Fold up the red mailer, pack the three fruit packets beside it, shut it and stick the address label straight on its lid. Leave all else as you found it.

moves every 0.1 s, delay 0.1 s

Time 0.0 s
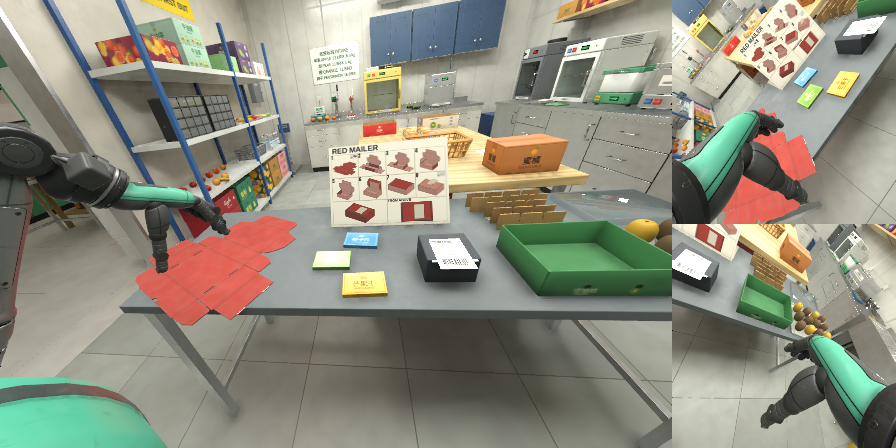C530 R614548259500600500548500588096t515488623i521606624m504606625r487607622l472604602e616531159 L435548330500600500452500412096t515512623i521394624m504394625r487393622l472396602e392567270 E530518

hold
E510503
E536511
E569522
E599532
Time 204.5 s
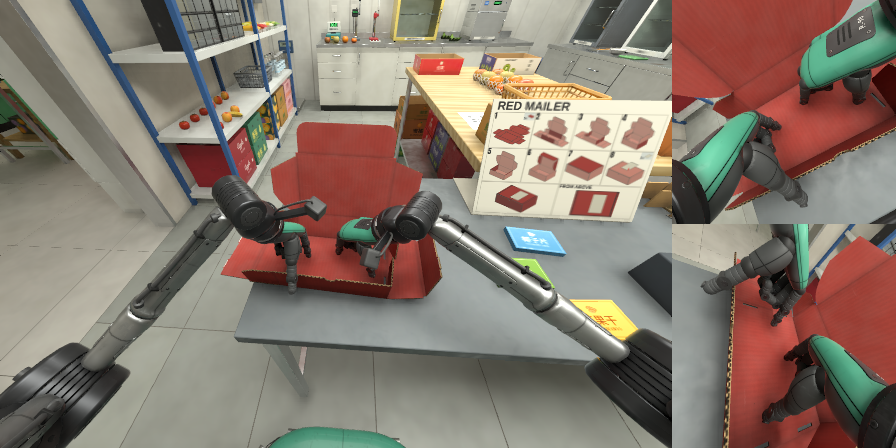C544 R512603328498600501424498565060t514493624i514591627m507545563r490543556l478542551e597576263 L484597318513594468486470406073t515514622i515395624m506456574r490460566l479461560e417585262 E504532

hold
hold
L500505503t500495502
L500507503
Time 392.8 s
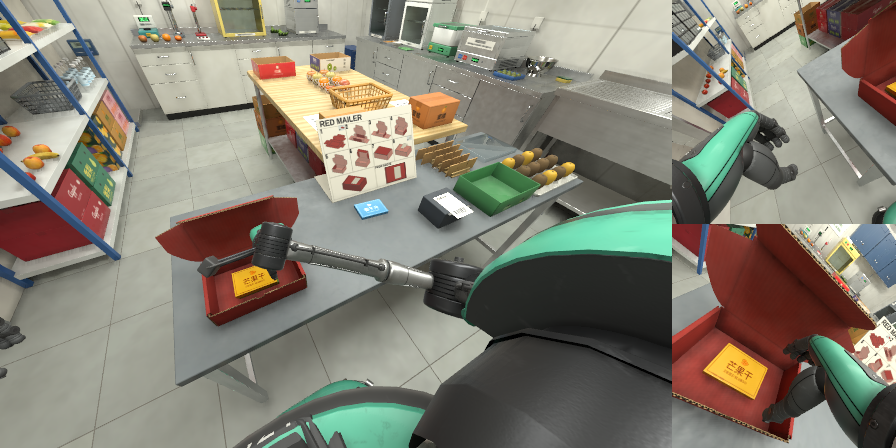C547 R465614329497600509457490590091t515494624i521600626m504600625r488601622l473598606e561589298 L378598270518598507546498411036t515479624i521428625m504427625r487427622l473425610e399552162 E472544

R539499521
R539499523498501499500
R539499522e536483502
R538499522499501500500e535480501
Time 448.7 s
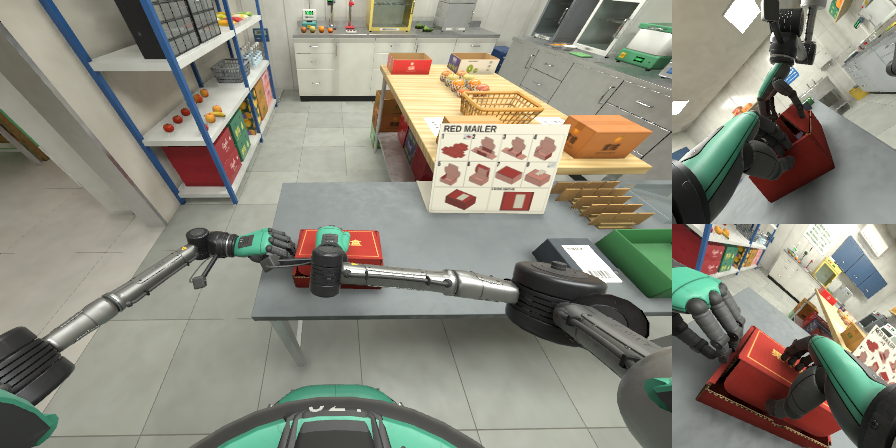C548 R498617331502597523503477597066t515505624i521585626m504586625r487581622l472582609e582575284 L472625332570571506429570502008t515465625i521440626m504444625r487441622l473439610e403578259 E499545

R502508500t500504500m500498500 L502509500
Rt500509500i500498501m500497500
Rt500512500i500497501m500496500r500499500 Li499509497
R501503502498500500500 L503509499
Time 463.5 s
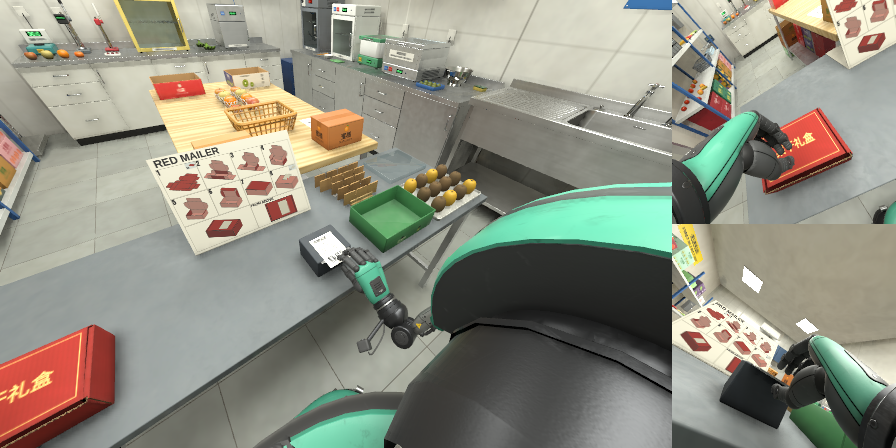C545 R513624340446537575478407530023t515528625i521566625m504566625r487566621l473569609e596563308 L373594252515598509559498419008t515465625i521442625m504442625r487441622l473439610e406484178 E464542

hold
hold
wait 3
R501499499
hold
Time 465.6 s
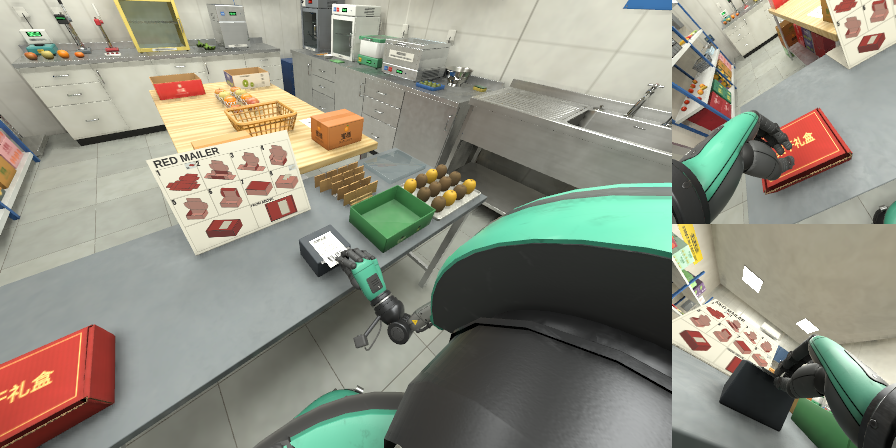C545 R512624341446537575478407530000t515540625i521553626m504554626r487552622l472553609e595563308 L373594252515598509559498419008t515465625i521442625m504442625r487441622l473439610e406484178 E464542

Rt502519491r501496498
Rt502519492i499489496m500495498l500499500
R500500500
hold
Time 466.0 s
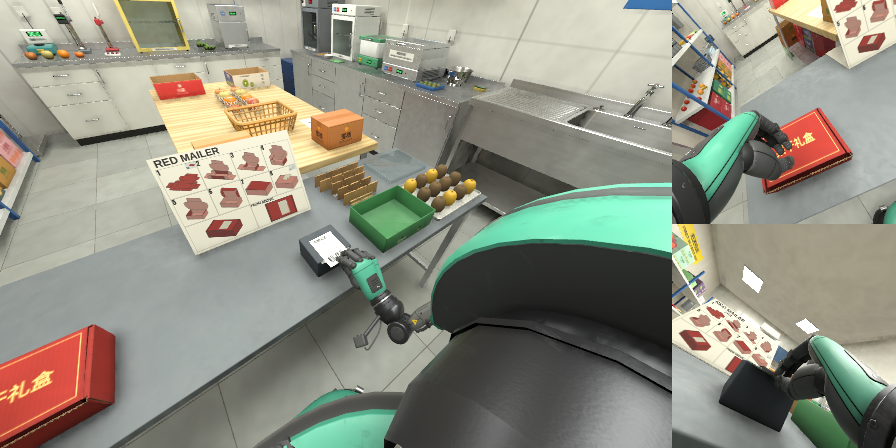C545 R512624342446537575478407530000t516542624i521553625m505554625r487552622l473551609e595563308 L373594252515598509559498419008t515465625i521442625m504442625r487441622l473439610e406484178 E464542

hold
R500497499
R500493499
R501491498
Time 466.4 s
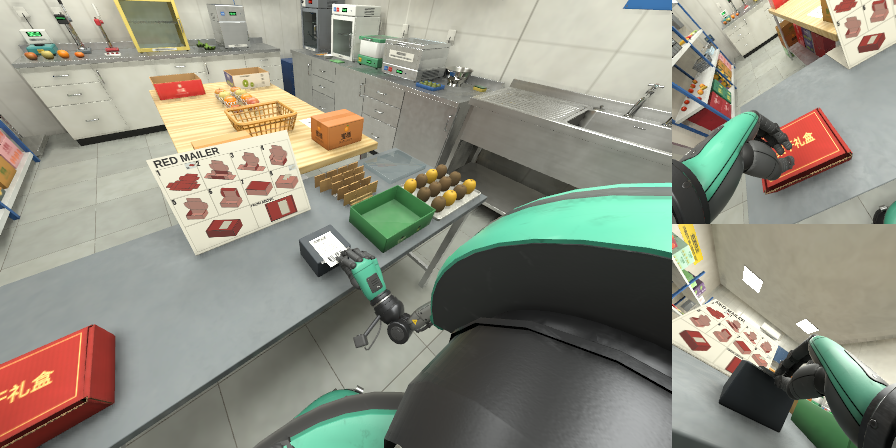C545 R512624341446537575478407530000t515542624i521553625m504553625r487552622l473550609e595563308 L373594252515598509559498419008t515465625i521442625m504442625r487441622l473439610e406484178 E464542

R501490498
R502488497
R502484498
R501482498
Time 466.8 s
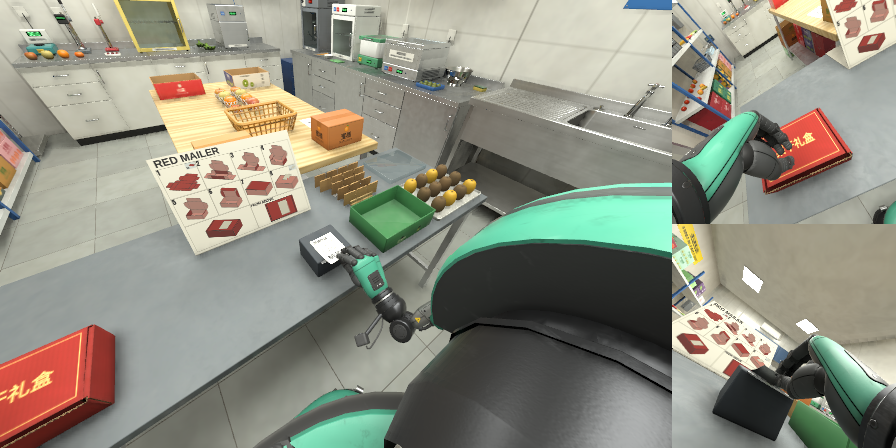C545 R513620341446538575478407530000t515543624i520553626m504553625r488549621l473550609e597560308 L373594252515598509559498419008t515465625i521442625m504442625r487441622l473439610e406484178 E464542

R501481498
R501473498
R500465499
R500461500
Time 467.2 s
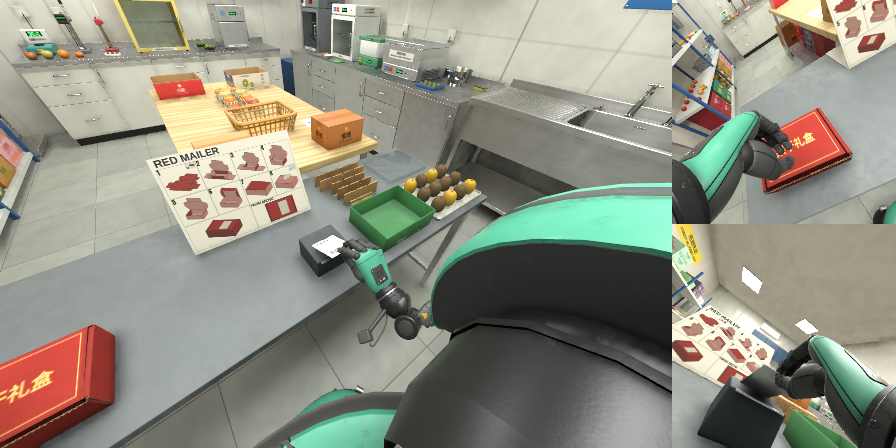C545 R513610340446538575478407530000t515543624i520553626m504554625r488548620l473550609e601553308 L373594252515598509559498419008t515465625i521442625m504442625r487441622l473439610e406484178 E464542

R501463500
R500477499t501517493m500495497
R500492500
hold
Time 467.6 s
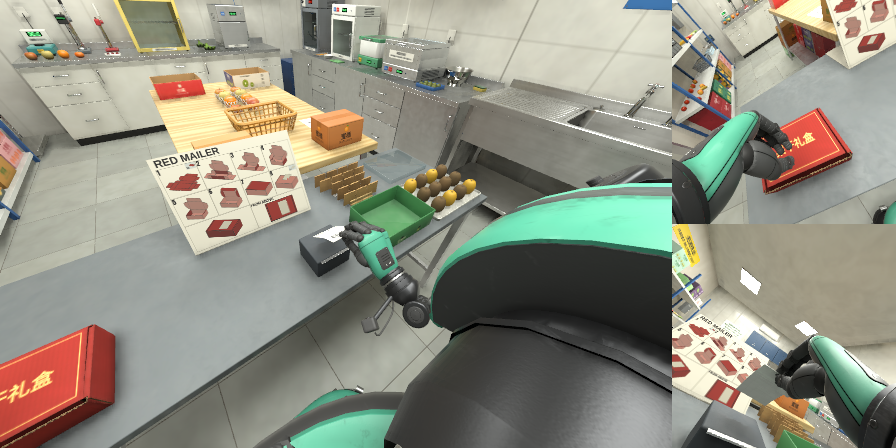C545 R513597340446538575478407530000t515543624i520553626m504554625r488548620l473550609e605543307 L373594252515598509559498419008t515465625i521442625m504442625r487441622l473439610e406484178 E464542

hold
hold
hold
B500502500
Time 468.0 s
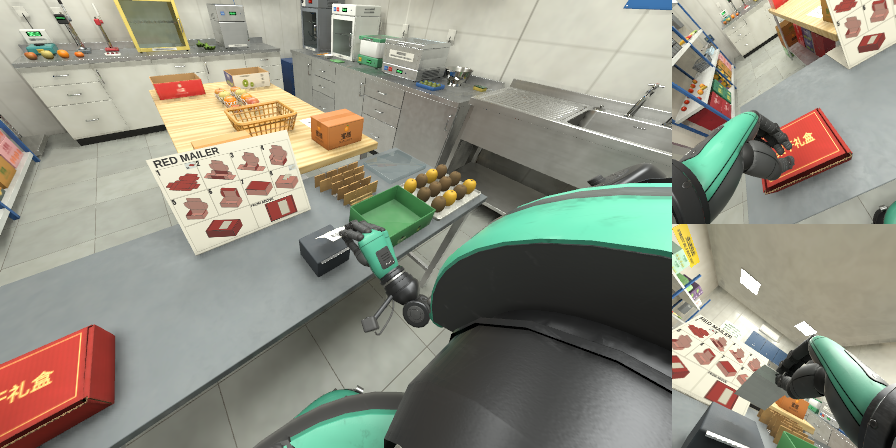C545 R513596340446537575478407530000t515543624i520553626m504554625r488548620l473550609e605543307 L373594252515598509559498419008t515465625i521442625m504442625r487441622l473439610e406484178 E464542

B500508500
B500518500
B501528501
B501536501
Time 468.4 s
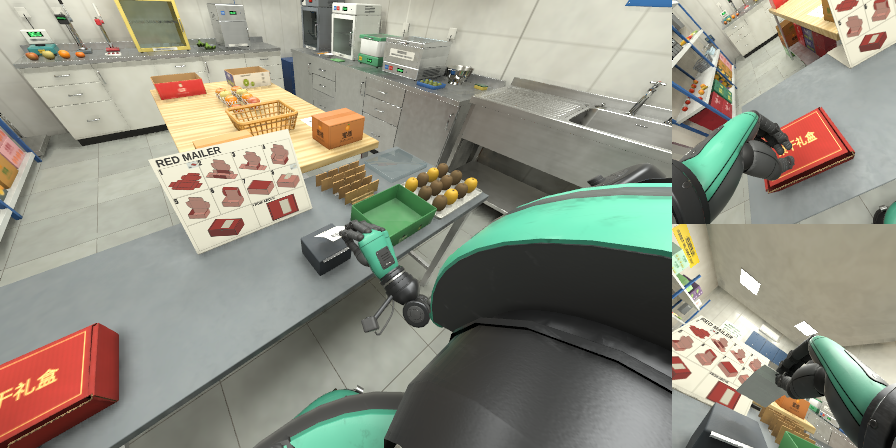C545 R513597339446537575478407530000t515543624i520553626m504554625r488548620l473550609e603543306 L373593252515599508559498419008t515465625i521442625m504442625r487441622l473439610e405484177 E464542

B501543501
B500548501
B501552501
B501555501
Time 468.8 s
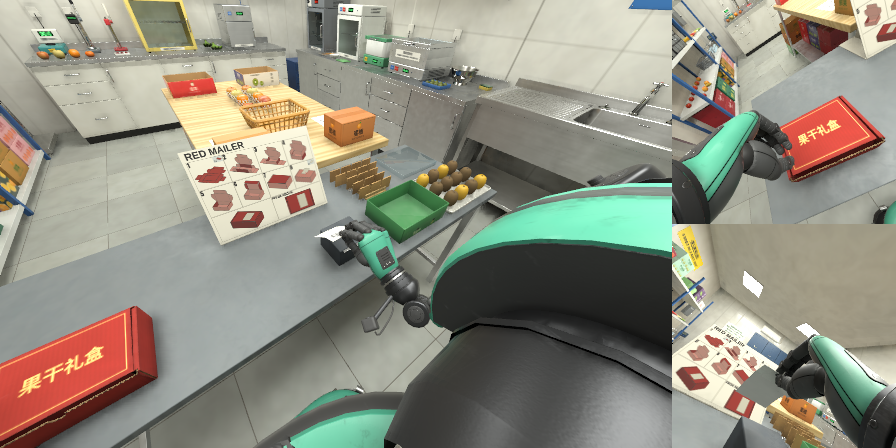C545 R513596340446537575478407530000t515543624i520553626m504554625r488548620l473550609e605543307 L373594252515598508559498419008t515465625i521442625m504442625r487441622l473439610e406484178 E464542

B501556501
B501554501
B501551501
B500547501
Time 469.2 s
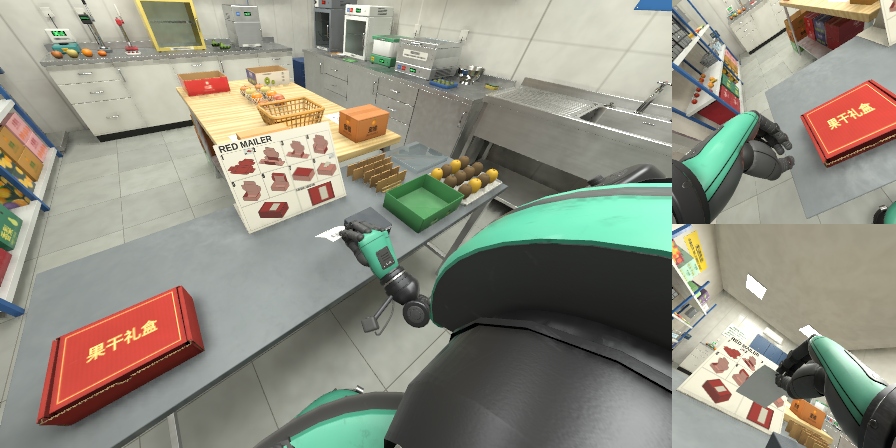C545 R513596340446537575478407530000t515543624i520553626m504554625r488548620l473550609e603543306 L373594252515598509559498419008t515465625i521442625m504442625r487441622l473439610e404484177 E464542

B500541501
B501533501
B501524501
B500514500
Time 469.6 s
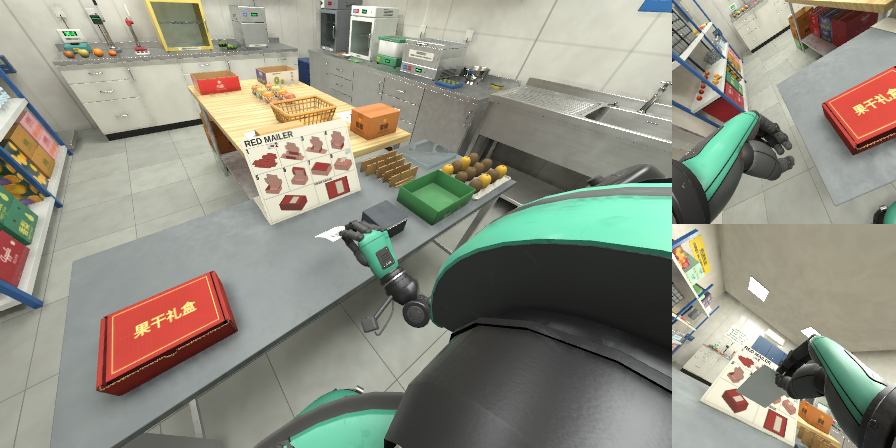C544 R513596340446537575478407530000t515543624i520553626m504554625r488548620l473550609e604543307 L373594252515598509559498419008t515465625i521442625m504442625r487441622l473439610e405484178 E464542

hold
hold
hold
hold
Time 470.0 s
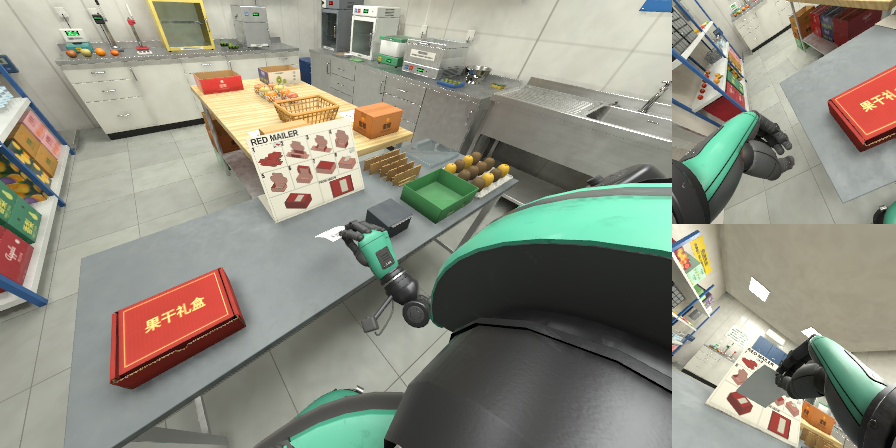C545 R513596340446537575478407530000t515543624i520553626m504554625r488548620l473550609e605543307 L373594252515598509559498419008t515465625i521442625m504442625r487441622l473439610e406484178 E464542

Rt501516494i500488495
hold
hold
hold
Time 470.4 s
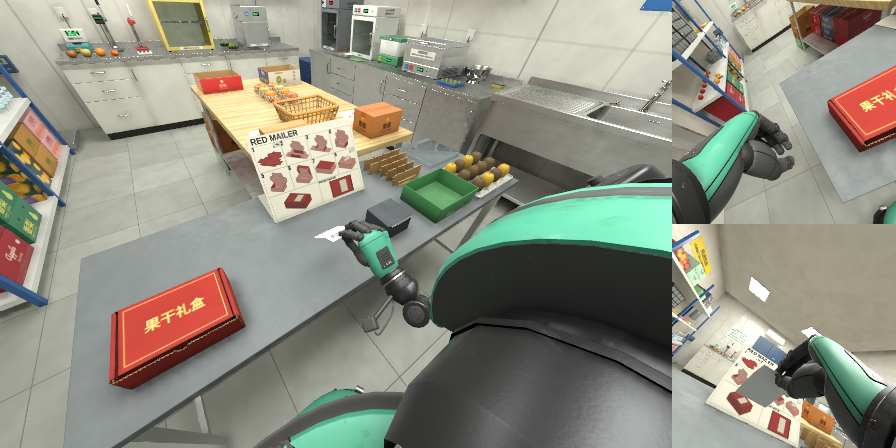C545 R513596340446537575478407530000t515543624i522553626m504554625r488548620l473550609e605543307 L373594252515598509559498419008t515465625i521442625m504442625r487441622l473439610e406484178 E464542

hold
hold
E504500
E523501
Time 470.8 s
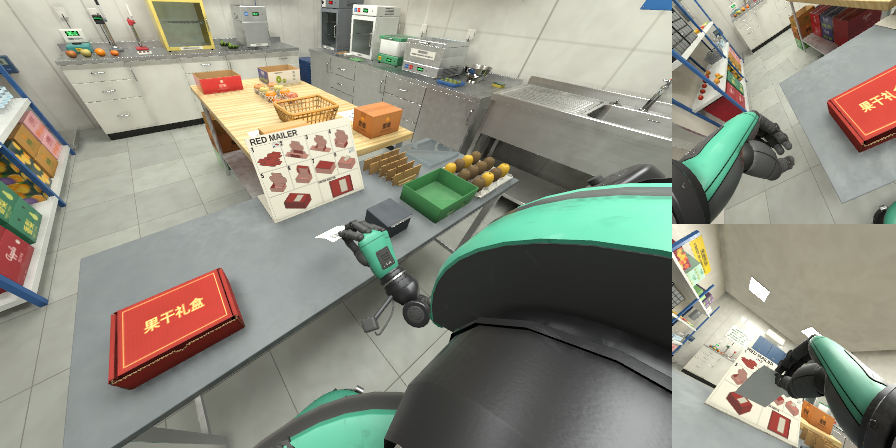C545 R513596340446537575478407530000t515543624i522553626m504554625r488548620l473550609e605543307 L373594252515598509559498419008t515465625i521442625m504442625r487441622l473439610e406484178 E464542

E553503
E587505
E612506
E620506
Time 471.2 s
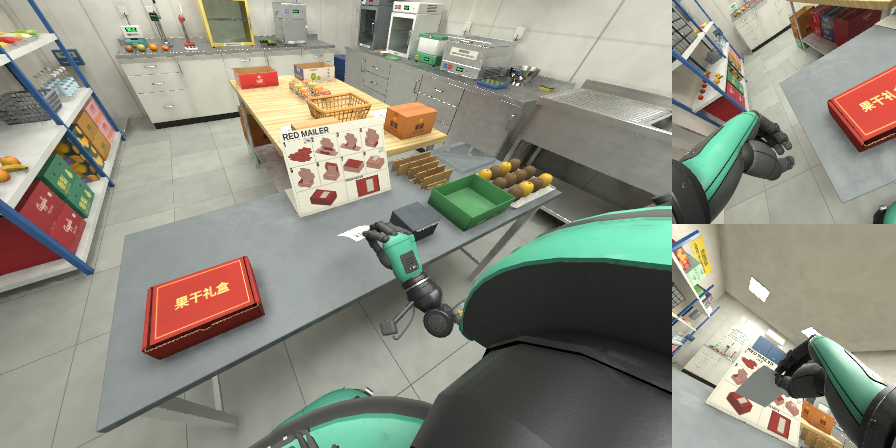C545 R527596338455537581482407533000t515543624i522553626m504554625r488548620l473550609e614543294 L377593268516598507548498412008t515465625i521442625m504442625r487441622l473439610e401483191 E472542

E610506
E583505
hold
hold
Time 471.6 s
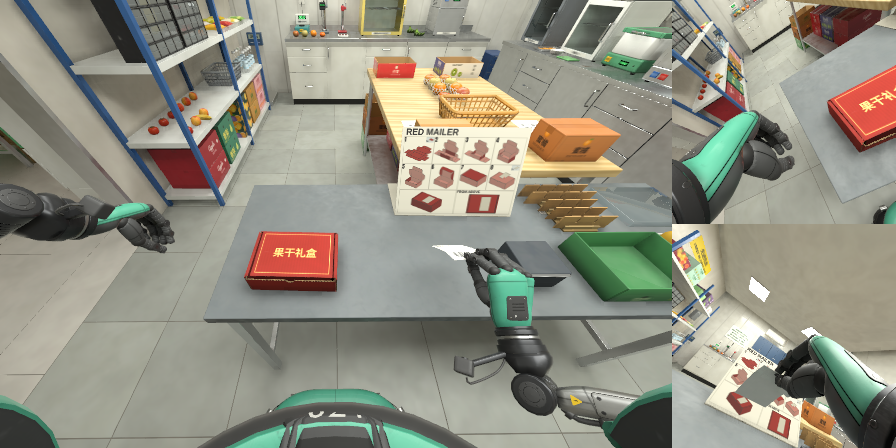C547 R579596312502537593501407537000t515543624i522553626m504554625r488548620l473550609e632542231 L415593327517598498498498400008t515465625i521442625m504442625r487441622l473439610e396483249 E502544

hold
hold
hold
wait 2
R481501505
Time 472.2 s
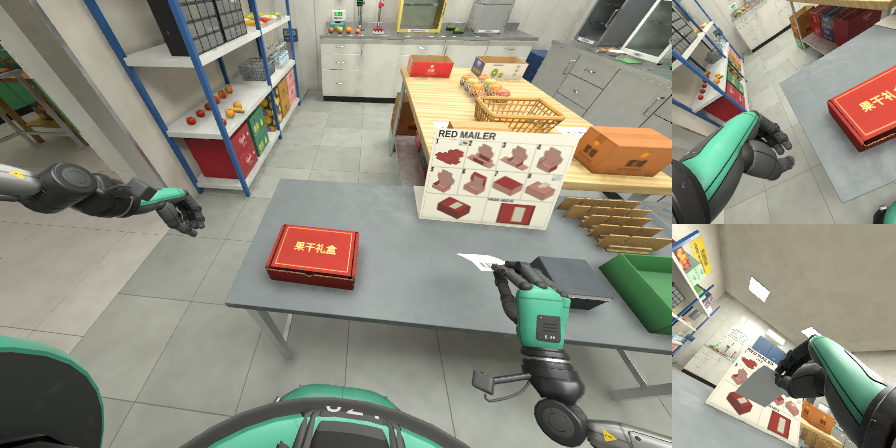C548 R585596307509537592504407537000t515543624i522553626m504554625r488548620l473550609e632542221 L422593334517598496490498401008t515465625i521442625m504442625r487441622l473439610e398483257 E506544

R462502511500501500500
R454502513
R454501513500501500500
R454501513500501500500
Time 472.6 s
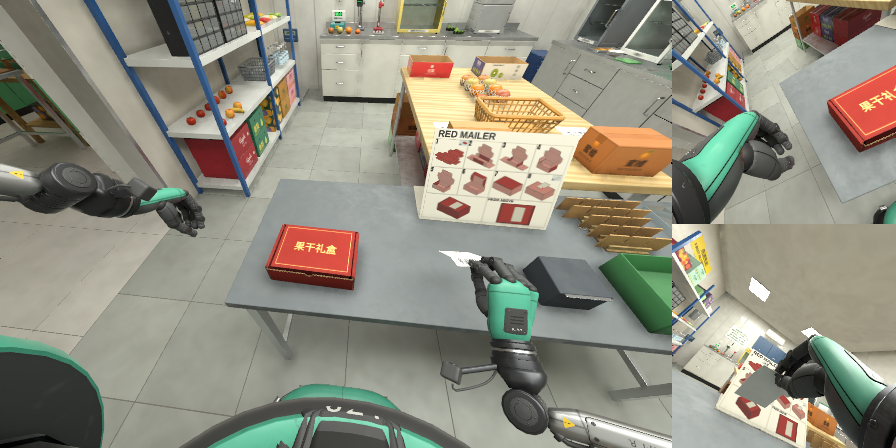C548 R573596310510537592504407537000t515543624i522553626m504554625r488548620l473550609e630553226 L422593334517598496490498401008t515465625i521442625m504442625r487441622l473439610e398483257 E506544

R455501512500501500500t502516494m501494497
R455501512500501500500e476536522
R455501512e473534523
R455501513500501500500e470532522
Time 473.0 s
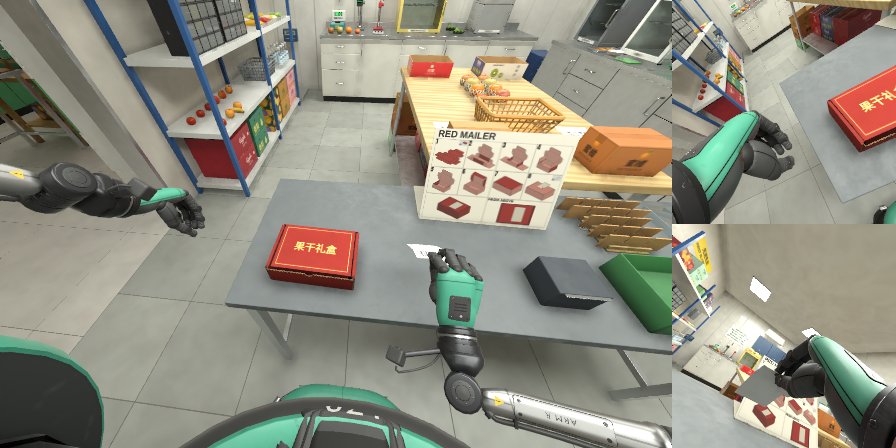C548 R553597316512537592505407537000t516543624i522553626m505554625r488548620l473550609e620569235 L422593334517598496490498401008t515465625i521442625m504442625r487441622l473439610e398483257 E506544

R455502513e467530521
R456502513e465527520
R457503514e465524519
R458503515e463520518
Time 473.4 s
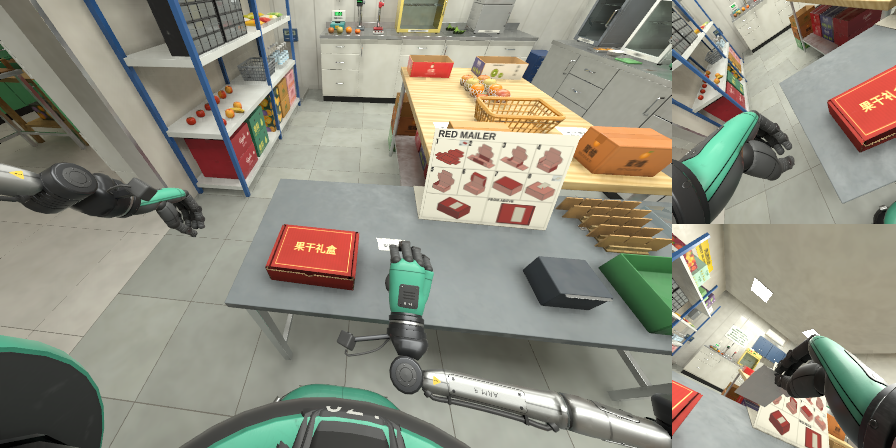C548 R534598321514537592505407537000t516543624i522553626m505554625r488548620l473550609e606583244 L422593334517598496490498401008t515465625i521442625m504442625r487441622l473439610e398483257 E506544

R458503515e462517517
R458503515e462514516
R458504515e461512515
R459503514e461509514
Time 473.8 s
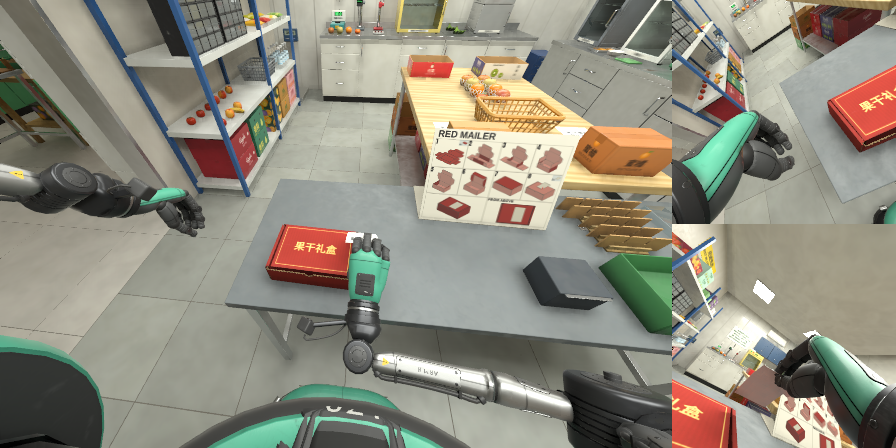C548 R518599327514537592505407537000t516543624i522553626m505554625r488548620l473550609e590590251 L422593334517598496490498401008t515465625i521442625m504442625r487441622l473439610e398483257 E506544

R461503513e462507513
R469504509e469504509
R478504506
R482504504
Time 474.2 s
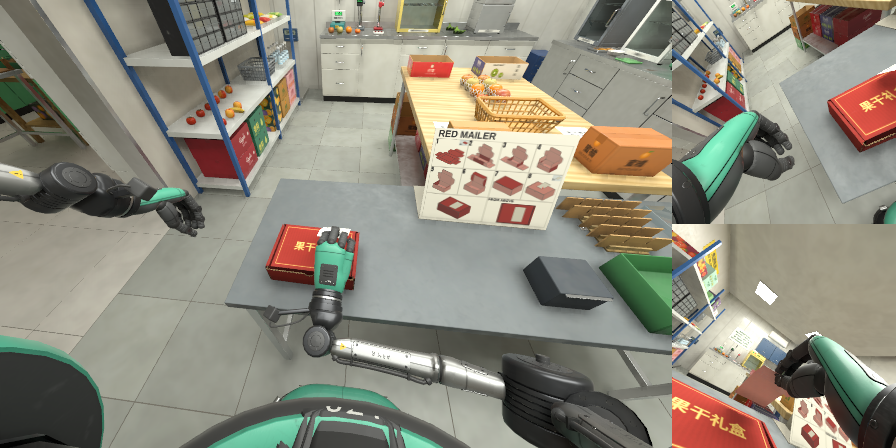C548 R500601333514537592505407537000t516543624i522553626m505554625r488548620l473550609e574594256 L422593334517598496490498401008t515465625i521442625m504442625r487441622l473439610e398483257 E506544

R484504503
R490503502
hold
hold
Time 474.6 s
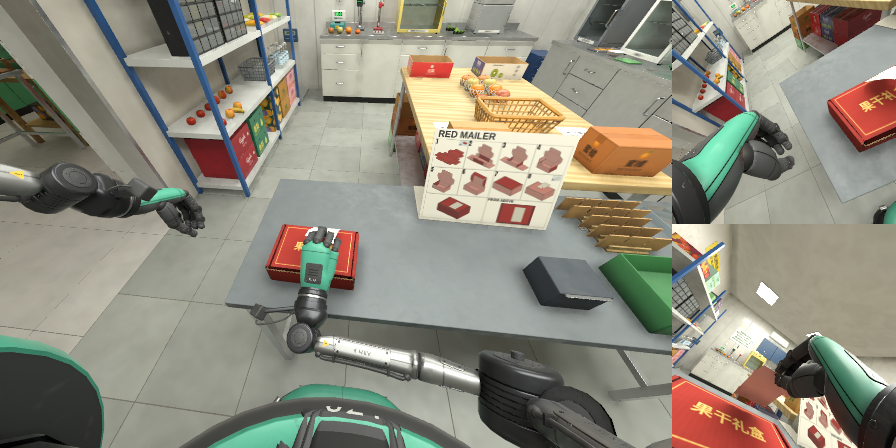C548 R494603335513537592505407537000t516543624i522553626m505554625r488548620l473550609e567594257 L422593334517598496490498401008t515465625i521442625m504442625r487441622l473439610e398483257 E506544

hold
R499501499
R496503499
R495504499
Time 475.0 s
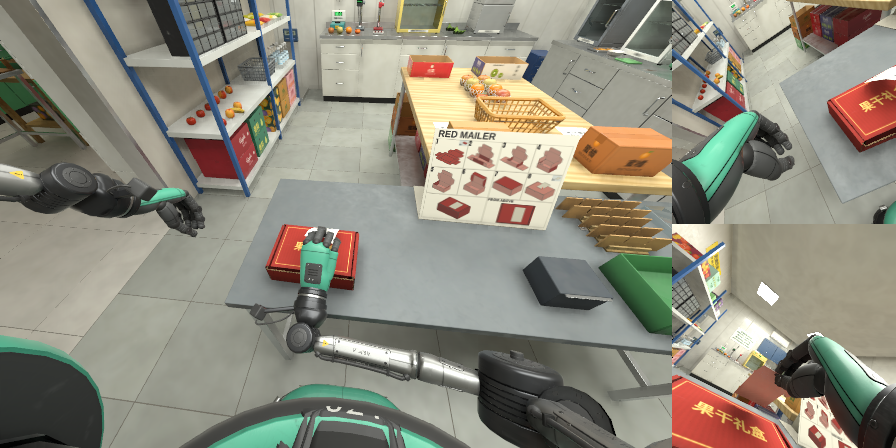C548 R493603335513537592505407537000t516543624i522553626m505554625r488548620l473550609e567594257 L422593334517598496490498401008t515465625i521442625m504442625r487441622l473439610e398483257 E506544

R496505499
R498506500
R499508500t503516494
R500509500
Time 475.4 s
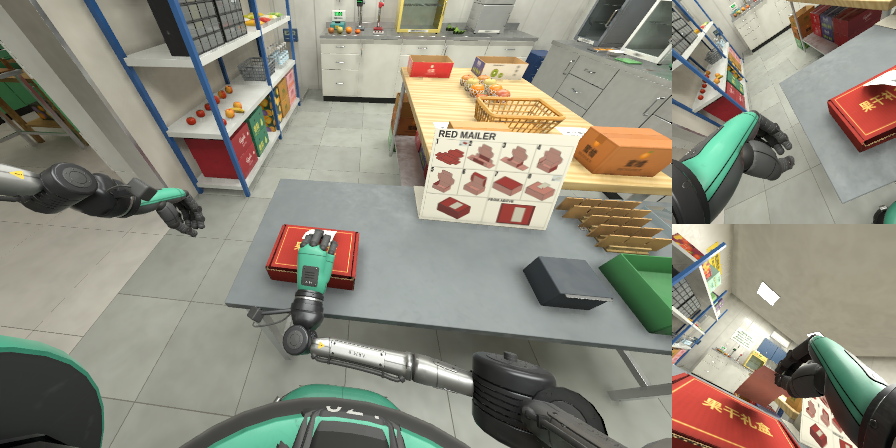C548 R492605334513537592505407537000t516543624i522553626m505554625r488548620l473550609e565594257 L422593334517598496490498401008t515465625i521442625m504442625r487441622l473439610e398483257 E506544

R500509499
R500509498
R500510496
R500511495
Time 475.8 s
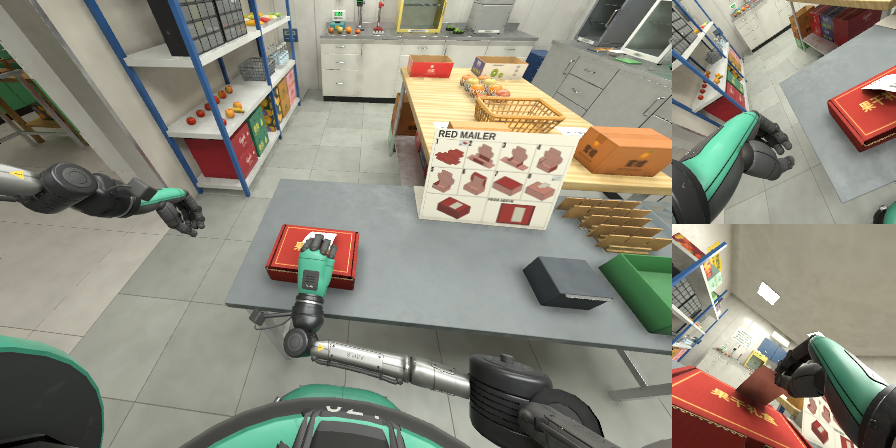C548 R491609334513537592505407537000t516543624i522553626m505554625r488548620l473550609e564595256 L422593334517598496490498401008t515465625i521442625m504442625r487441622l473439610e398483257 E506544

R499511495
R499510495
R499510495
R500510495
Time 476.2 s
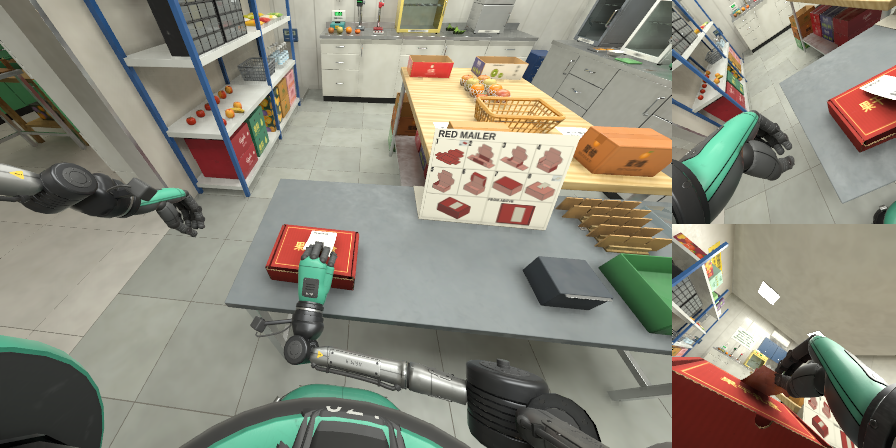C548 R491614332513537592505407537000t516543624i522553626m505554625r488548620l473550609e563596255 L422593334517598496490498401008t515465625i521442625m504442625r487441622l473439610e398483257 E506544

R500510496
R500506497
hold
hold
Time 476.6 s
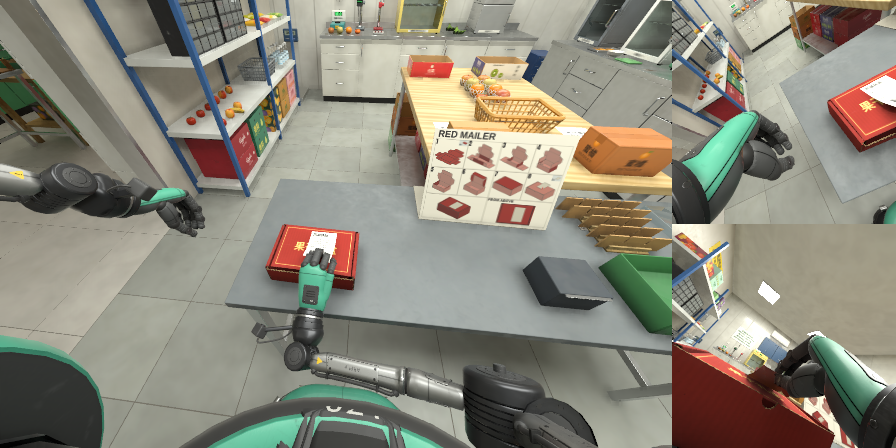C548 R491618330513537592505407537000t516543624i522553626m505554625r488548620l473550609e562596253 L422593334517598496490498401008t515465625i521442625m504442625r487441622l473439610e398483257 E506544

hold
R500498498t501508497i499494497m500497498
R499496495t499500500i500499500m500499500
R498496488t500499500i500501500m500501500r500501500l500501500
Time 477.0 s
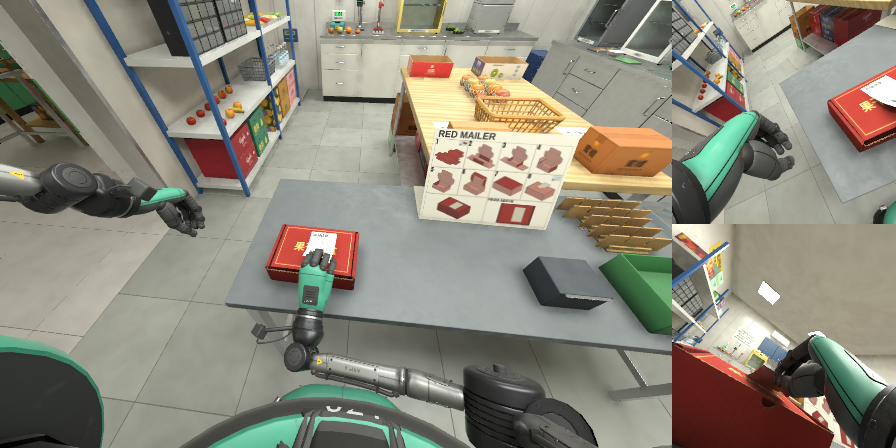C548 R491618330513537592505407537000t516543624i522553626m505554625r488548620l473550609e562596253 L422593334517598496490498401008t515465625i521442625m504442625r487441622l473439610e398483257 E506544

R497496482t500498500i500502500m500502500r500502500l500502500e502502497
R497496479t500498500i500502500m500503500r500503500l500503500
R497496481t500497500i500503500m500503500r500504500l500504500
R498497488t500491500i500506500m500506500r500509501l500510500
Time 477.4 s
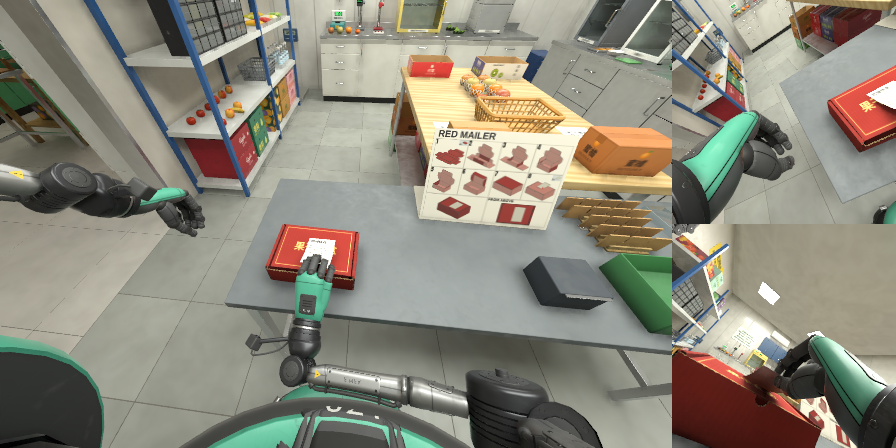C548 R490616324513537592505407537000t516541624i522555626m505556625r488549620l473552609e563597252 L422593334517598496490498401008t515465625i521442625m504442625r487441622l473439610e398483257 E506544

Rt499490500i499505500m500504500r500510501
Rt499491499l500507500
Rt499494499i499501500l500503500
Rm499500500
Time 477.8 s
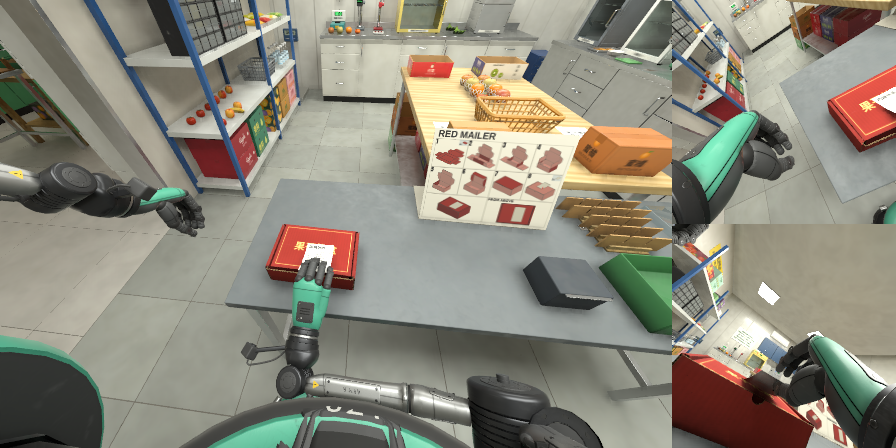C548 R489615320513537592505407537015t515531624i522561626m505561625r488560621l473562609e563598250 L422593334517598496490498401008t515465625i521442625m504442625r487441622l473439610e398483257 E506544

Rt499499500
Rt500501500
Rt500499501i500494500m500495500r500496500l500495500
hold
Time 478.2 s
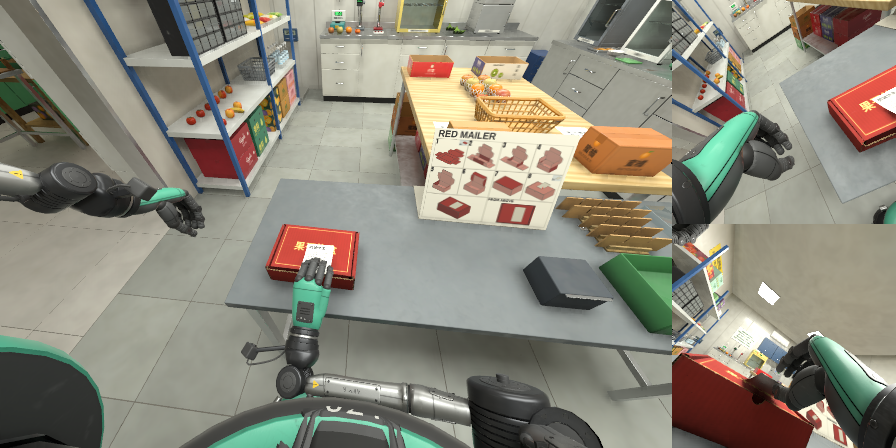C548 R489615320513537592505407537017t515529624i521561626m504561625r488561621l473563609e563598250 L422593334517598496490498401008t515465625i521442625m504442625r487441622l473439610e398483257 E506544

Ri500494500m500495500r500496500l500495500
Ri500494499m500495500r500496500l500495500
Rt500501500m500495500r500496500l500495500
Rt500503500i500498500m501500500r500495500l500495500
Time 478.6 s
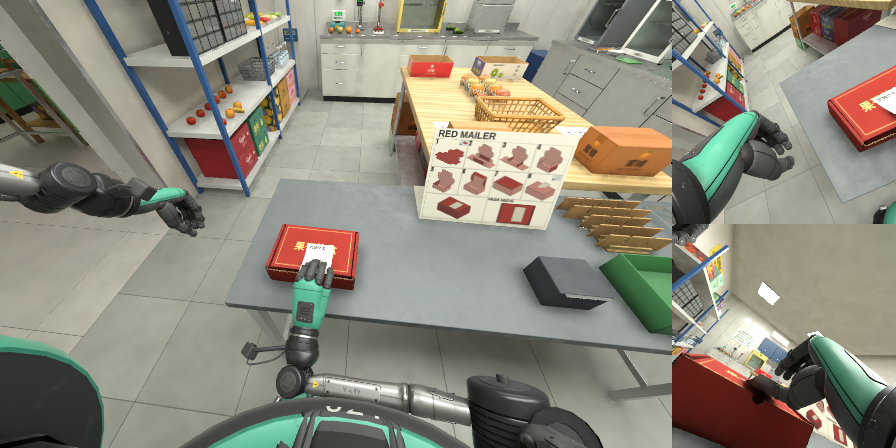C548 R489615320513537592505407537012t515527625i521554626m504555625r488556621l473557609e563598250 L422593334517598496490498401008t515465625i521442625m504442625r487441622l473439610e398483257 E506544

Rt501508498i499498499m500501499r500494500l500496500
Rt501513497i499496498m500500499
Rt502517495i499493497m500497498
hold
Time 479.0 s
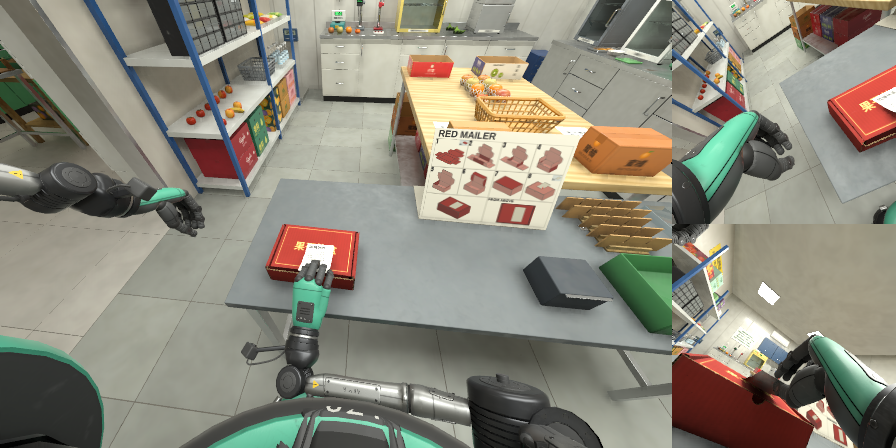C548 R489615320513537592505407537002t515535623i521549624m504554625r488550621l473551609e563598250 L422593334517598496490498401008t515465625i521442625m504442625r487441622l473439610e398483257 E506544

Rt501511497i500492498m500496499r500498500l500498500
Ri499491497
Ri499490496m500496499
Rt501512496i499490496m500495499
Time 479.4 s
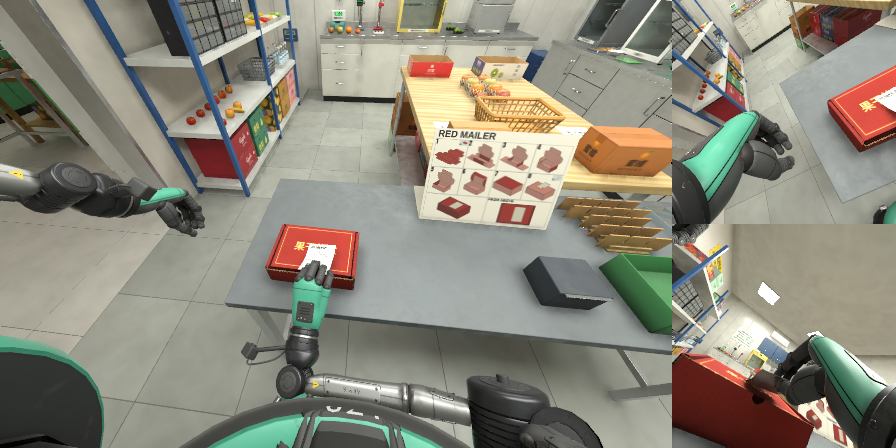C548 R489615320513537592505407537000t516538623i521549625m504552624r488548621l473550609e563598250 L422593334517598496490498401008t515465625i521442625m504442625r487441622l473439610e398483257 E506544

hold
Rt501513496
Rt501514495i498490496m501496498
hold
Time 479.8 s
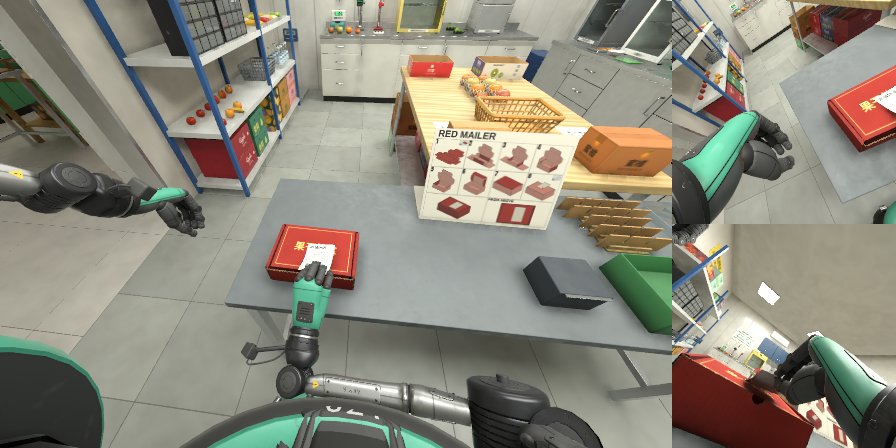C548 R489615320513537592505407537000t515538623i522548625m503550625r488547621l473549609e563598250 L422593334517598496490498401008t515465625i521442625m504442625r487441622l473439610e398483257 E506544

hold
R501491502
R501483504
R501482507
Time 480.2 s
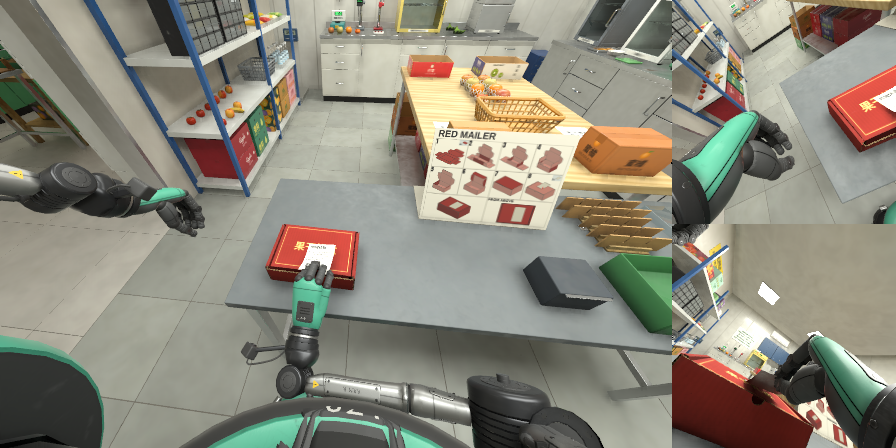C548 R490614320513537592505407537000t515538623i521548625m504550625r488547621l473549609e563598251 L422593334517598496490498401008t515465625i521442625m504442625r487441622l473439610e398483257 E506544

R502484509
R502484509
R502485511
R503490523
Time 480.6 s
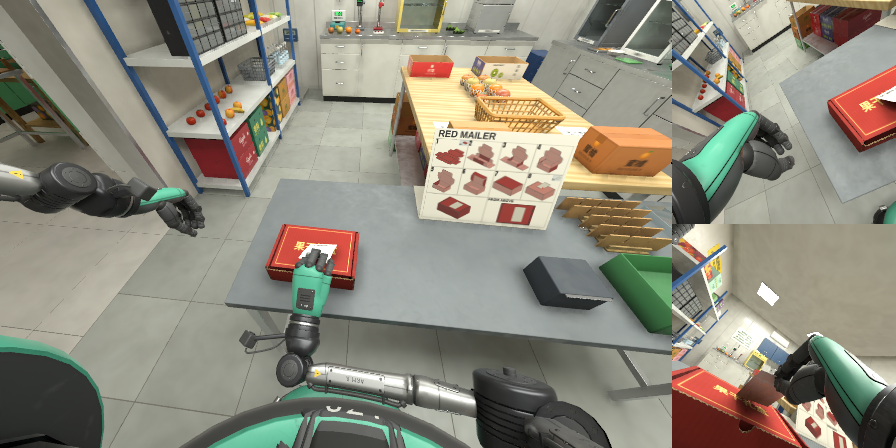C548 R490608323513537592505407537000t515538623i521547625m504550625r488547621l473549609e565597253 L422593334517598496490498401008t515465625i521442625m504442625r487441622l473439610e398483257 E506544

R505495533
R504498525
hold
R500499500
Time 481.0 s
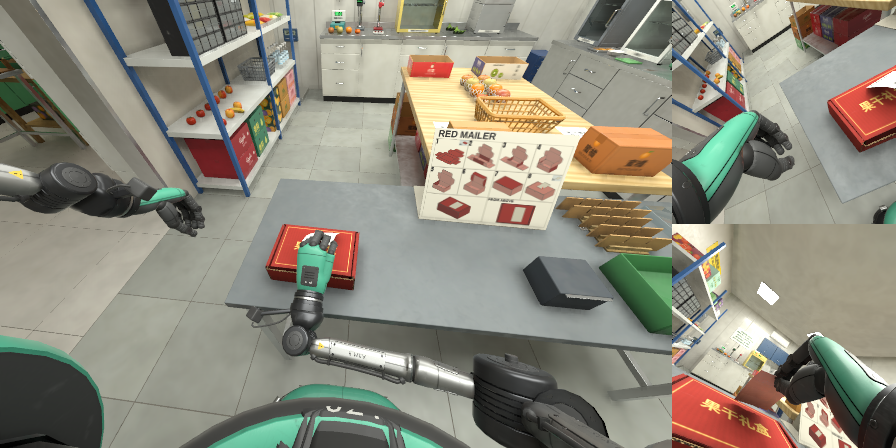C548 R492604334513537592505407537000t515538623i521547625m504550625r488547621l473549609e565595257 L422593334517598496490498401008t515465625i521442625m504442625r487441622l473439610e398483257 E506544

R500499499
hold
hold
hold
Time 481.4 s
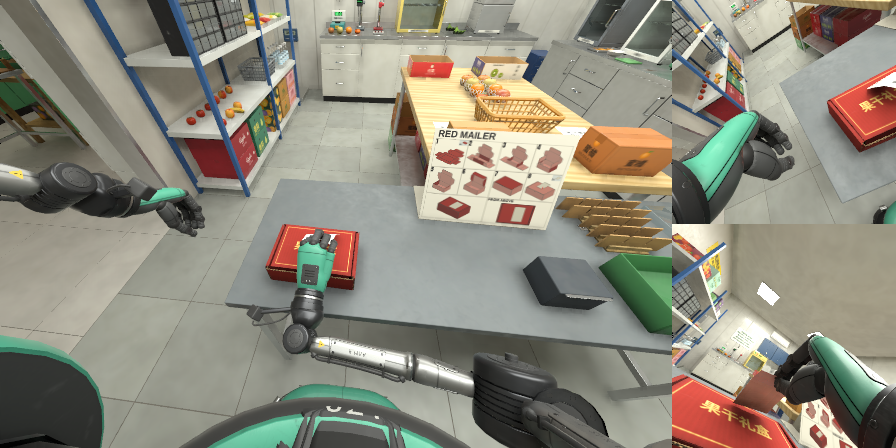C548 R492604335513537592505407537000t515538623i521547625m504550625r488547621l473549609e565595257 L422593334517598496490498401008t515465625i521442625m504442625r487441622l473439610e398483257 E506544

R500501500 L500501506503507500500
Rt503514495e500498503 L500502511506514500500e472531489
R499502499 L498502514507517499500e467541486
R499502500 L497502515507517499500e471544488
